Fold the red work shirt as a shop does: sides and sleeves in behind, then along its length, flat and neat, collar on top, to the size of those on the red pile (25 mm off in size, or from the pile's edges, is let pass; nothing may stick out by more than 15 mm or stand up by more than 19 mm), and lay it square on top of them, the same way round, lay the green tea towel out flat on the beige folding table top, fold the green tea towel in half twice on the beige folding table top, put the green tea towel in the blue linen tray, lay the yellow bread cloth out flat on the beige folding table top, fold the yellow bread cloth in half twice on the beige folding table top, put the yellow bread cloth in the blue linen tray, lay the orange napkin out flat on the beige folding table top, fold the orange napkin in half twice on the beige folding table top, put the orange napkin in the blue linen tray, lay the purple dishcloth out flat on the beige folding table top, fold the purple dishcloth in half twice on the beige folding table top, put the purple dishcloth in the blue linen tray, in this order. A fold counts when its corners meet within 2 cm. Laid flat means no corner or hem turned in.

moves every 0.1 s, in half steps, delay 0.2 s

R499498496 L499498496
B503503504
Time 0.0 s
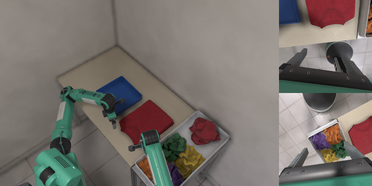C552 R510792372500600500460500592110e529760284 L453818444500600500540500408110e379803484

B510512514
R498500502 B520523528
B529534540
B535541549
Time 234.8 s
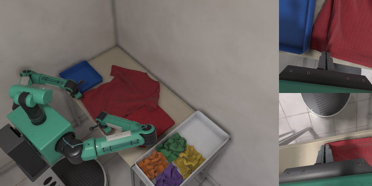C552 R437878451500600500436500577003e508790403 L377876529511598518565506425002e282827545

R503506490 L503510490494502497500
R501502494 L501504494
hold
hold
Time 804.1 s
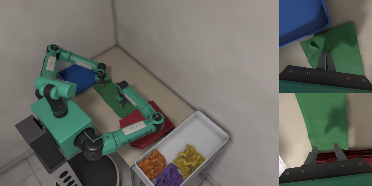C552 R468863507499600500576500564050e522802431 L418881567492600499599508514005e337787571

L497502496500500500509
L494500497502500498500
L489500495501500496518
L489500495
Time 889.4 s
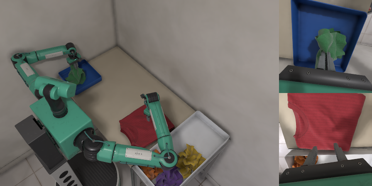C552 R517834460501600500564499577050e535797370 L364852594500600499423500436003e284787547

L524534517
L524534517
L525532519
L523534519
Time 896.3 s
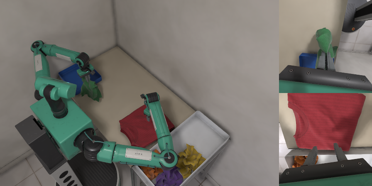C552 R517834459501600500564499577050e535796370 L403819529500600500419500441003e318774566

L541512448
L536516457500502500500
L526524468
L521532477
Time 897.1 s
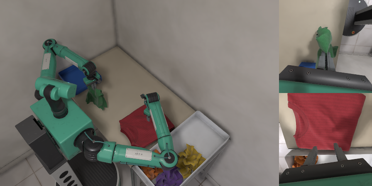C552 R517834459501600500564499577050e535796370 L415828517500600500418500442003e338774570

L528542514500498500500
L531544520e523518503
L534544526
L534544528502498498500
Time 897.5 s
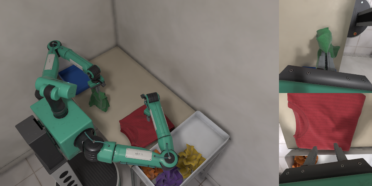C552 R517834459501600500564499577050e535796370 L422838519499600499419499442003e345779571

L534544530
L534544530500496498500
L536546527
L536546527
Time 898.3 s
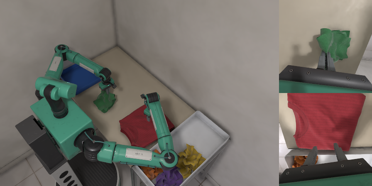C552 R517834459501600500564499577050e535796370 L436857530500600500420500439003e353788571

L536544527
L536540529502498498500
L536536529500496500500
L537532531
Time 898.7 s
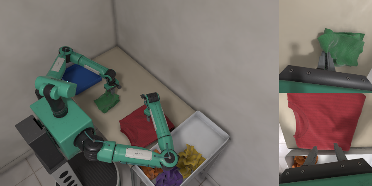C552 R517834459501600500564499577050e535796369 L444866537500600500421500439003e359792571

L537526531500496500500
L539522533502496498500
L539516531502496498500e533506493
L537516531
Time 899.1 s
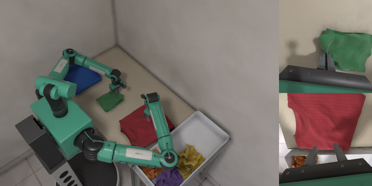C552 R517834459501600500564499577050e535796369 L452873543499600499423499437003e365796570

L537512531
L535508532
L534504530
L534504530
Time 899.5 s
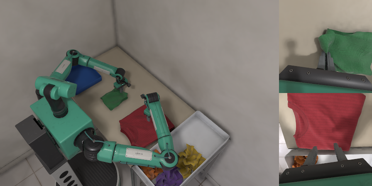C552 R518834459501600500564499577050e535796369 L462877551500600499423500436003e373798568

L534502530
L534500530
L534500530
L534502528
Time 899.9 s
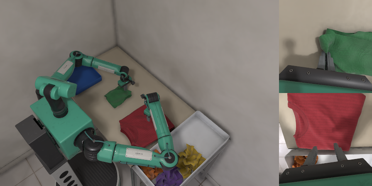C552 R518834459501600500564499577050e535796369 L468878557500600499423499436003e377799566

L530502526
L525500521
L516500516
L511500509
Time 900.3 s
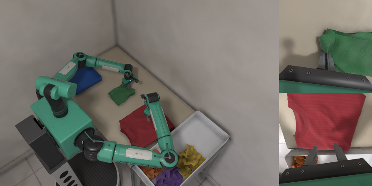C552 R518834459501600500564499577050e535796369 L476878563500600500423500436003e385800563

hold
hold
hold
hold
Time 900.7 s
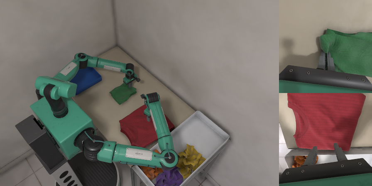C552 R518834459501600500564499577050e535796369 L478879564500600500423500436003e387800563

hold
L496498503
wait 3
R496498503
R497500505 L498500498500498500514
R495502509 L498500500500498500504
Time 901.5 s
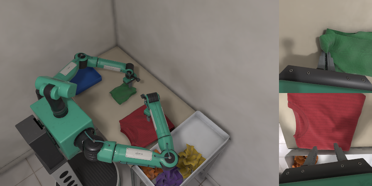C552 R518834459501600500564499577050e535796369 L477878565500600500423500436003e387800563

R492502513 L500500500500500500500
R490502517 L500498500500500500497
R488504518 L500500500500500500510
R489506520
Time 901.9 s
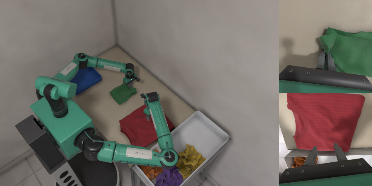C552 R517834461501600500564499577050e535796372 L478879565500600500424500435007e387800563

R491506521500498500503 L500500500500500500503
R489504526500490500500 L500498502
R486504530500482500496 L503498504500500500503
R485504538500472500500 L505498505
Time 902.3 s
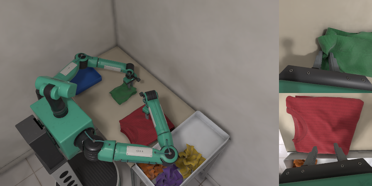C552 R515836466501600500563500577053e535797378 L478879565500600500424500435020e387801562

R484504543500466500495 L507498507500500500504
R484504545500464500500 L507496507
R484506543500464500500 L507496507500500500503
R486504542500462500500 L507496507
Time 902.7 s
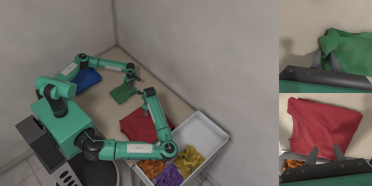C552 R512837474500600500546500589047e535798387 L479879566499600499424499435027e389801562

R486504542502462500500 L507494505
R486504544502464500503 L505488505
R484506543500464500496 L503482506502500498504
R484506543500464500500 L499478506
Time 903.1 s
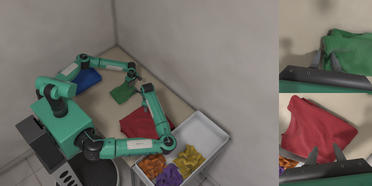C552 R510838483500600500524500597047e535798394 L481879568499600499424499435030e391801561

R484506543502462500500 L497476505
R484506545502462500500 L497474505
R486508542500462500500 L499476504500500500504
R486508542500462498500 L499476504
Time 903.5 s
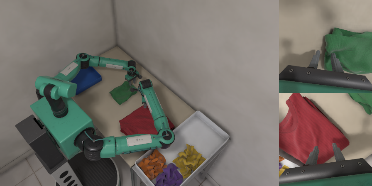C552 R507840492500600500497500600043e533799403 L481875569500600500424500435034e390799562

R486508542502462500503 L499476504
R484508543502462500500 L497474505
R485508540500464500494 L497474506
R487508540500464500500 L493474509
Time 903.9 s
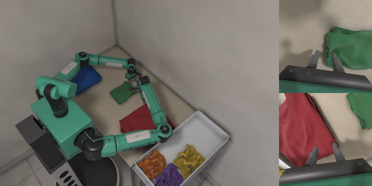C552 R504842503500600500466500594046e530799415 L481870571500600500424500435038e390796562

R489510540500462500500 L487478510500500500505
R489510538502462500500 L482480513
R489510536502462500500 L478480515
R488510534502462500500 L478482517
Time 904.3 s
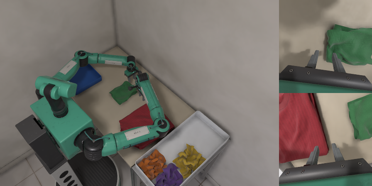C552 R502844510500600500444500583040e527799421 L480865573500600500424500435043e388794563

R488510534500462498500 L478482517
R490510534500464498500 L478482515
R490510534500464500500 L478482517500500500503
R490510534502462500500 L478484517
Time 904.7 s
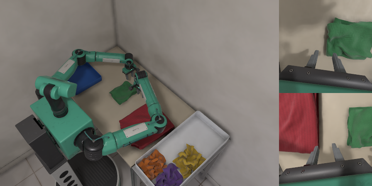C552 R500847518500600500424500565040e524799428 L476862576500600500424500435043e384793565

R490510534502462500500 L478484515500500502494
R492510531500466500500 L480482513
R493508525500472500500 L483484510500500500500
R494504517502480500500 L489488508
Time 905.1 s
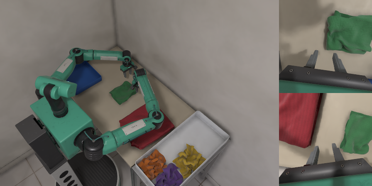C552 R498850527500600500408500539040e519799437 L471858581500600500424500435040e379790567

R495502509502488500500 L492492503
hold
hold
R502498498500500500500
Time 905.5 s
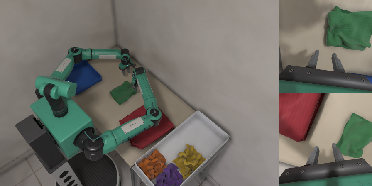C552 R497851530500600500404500527040e517799439 L469857582500600500424500435040e377790567

hold
hold
hold
hold
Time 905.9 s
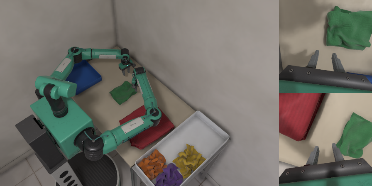C552 R497851531500600500403500526040e517799439 L469857582500600500424500435040e377790567

R499496494
L501496496
hold
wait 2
R500500498500504500500
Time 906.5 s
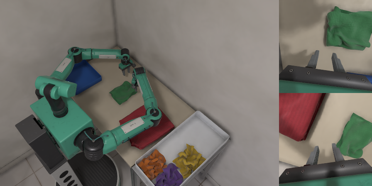C552 R497851530500600500403500526040e517799439 L469856582500600500424500435040e377790567

R500500500500508502504 L498500498
R498500500500516502500
R498502502501522504500 L498500498498500498500
R497502505501530504500 L496500499
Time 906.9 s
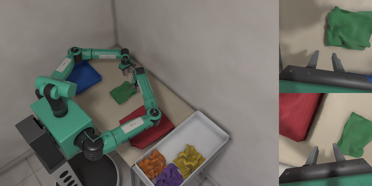C552 R497851531499600500405499530044e517799439 L469857582500600500424500435040e377790567

R497504506501534506500 L494502499
R497502506501536506500 L496502499500500498500
R497504506499536506500 L496500499498500498500
R497502506499536506500 L496500499
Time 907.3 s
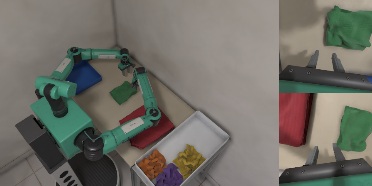C552 R496852532495600501415495553044e516801440 L468857583501600498424500435040e376791567

R497504506501536506500 L496502499498500498500
R499502506501536506500
R499502506501536506504 L496500499
R497502506501536506500 L496500499498500498500
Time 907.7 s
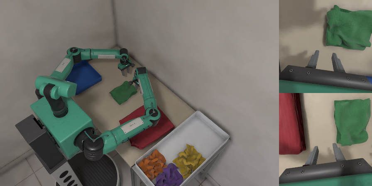C552 R496853534492600502430493571044e515802440 L468858583502600497424500435040e375791568

R497504506501536506500 L496502499e504500499
R497504506499536506500 L496502499498500498500
R497504506499534506500 L496500499
R497502506501536506500 L496500499500500498500
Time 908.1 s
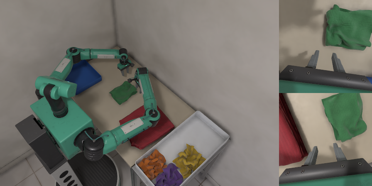C552 R495854536488599505452490587048e515804441 L467859583503600495424500435040e374791568

R499504506501536506500 L496500499498500498500
R499504506501536506500 L496500499498500498500
R497504506501536506500 L496502499
R497502506501536506500 L496502499500500498500
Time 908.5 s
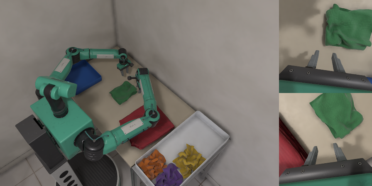C552 R495856538485599508476489597048e514806441 L466859583504600494424499435040e373791568

R499502506501536506505 L496502499498500498500
R499504506499536506500 L496502499498500498500
R497504505499536506500 L496502499498500498500
R497504506501536506500 L496500499
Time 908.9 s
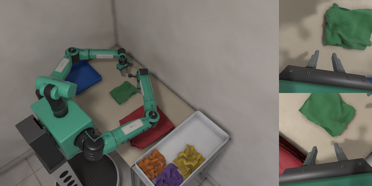C552 R495856540484598512503488599053e514808441 L465860584505600493424499435040e372792569

R497502506501536504500 L496500499498500498500
R499502506501536506500 L496500499
R497502506501534506500 L496502499500500498500
R495508511501536506500 L497504496500500498500
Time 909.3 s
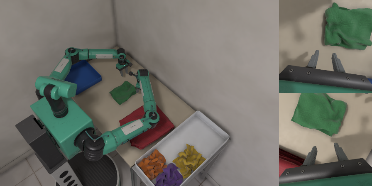C552 R494858542484597516529490595053e514809440 L465861584507599491424499435040e370793569

R492512515499534508500 L501506492498500498500
R491520521500532512500 L504512485496500501500
R488524530500532516500 L507518481497500505500
R483530535498530516500 L509524477497500505500
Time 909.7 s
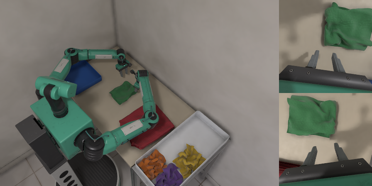C552 R493861546482596520555493583053e512812442 L465863583507599490424499435040e370794569

R483532535498530516500 L509524477497500505500
R482532531500528516500 L507524477497500505500
R485530526500524514500 L507522479
R490530517499516508500 L506526485498500502500
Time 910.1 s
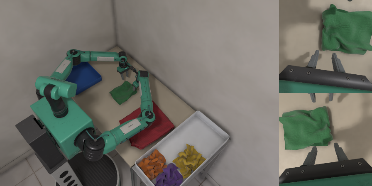C552 R490867553475594523571501571053e507815446 L466868579504599487424495436040e373796568

R491528511 L503528492
R495528505 L501528494
R494526503 L503526494
R494524503 L501524494
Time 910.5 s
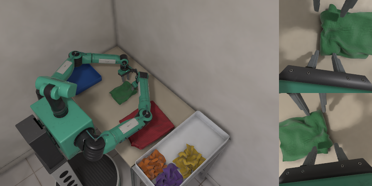C552 R488874557473593525577505564053e502820450 L467875577503599486424493436040e376800567

R496522501 L501522496
R498514500 L500514498
R498506500 L499508496
R498502498
